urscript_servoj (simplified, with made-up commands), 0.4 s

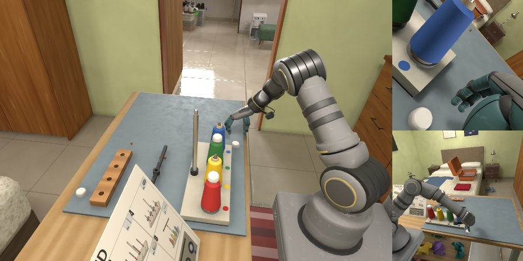R joints 48 44 -34 94 72 62 -119, 284 -410 65, 0 0 -100, 100 1 0, 44, tips 12 11 105, 18 67 106, 4 68 105. Torso joints 530. Base. Camera 352 420 662, 9 -80 -59, -99 -13 3
servoj([0.8392, 0.7709, -0.5968, 1.6425, 1.2639, 1.0901, -2.0686])
rq_move(116)
set_thumb([0.012, 0.011, 0.105])
set_index([0.018, 0.067, 0.106])
set_middle([0.004, 0.068, 0.105])
set_torso([0.530])
set_base([0.000, 0.000, 0.0000])

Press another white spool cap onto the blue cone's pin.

servoj([0.8402, 0.7731, -0.5890, 1.6598, 1.2786, 1.0772, -2.0875])
